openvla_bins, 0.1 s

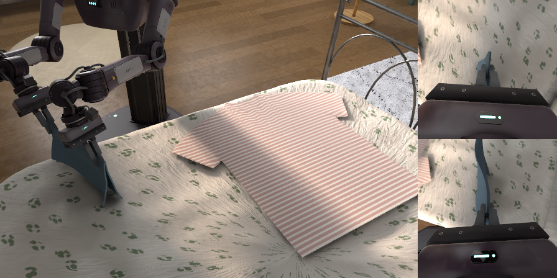R -483 -31 1122, 48 86 17, -65 48 -59, 7. L -309 62 1015, 32 87 38, -64 49 -59, 6. Camera 1451, 0 -76 -65

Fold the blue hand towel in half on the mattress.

127 120 130 128 132 130 14 124 122 128 128 132 131 10
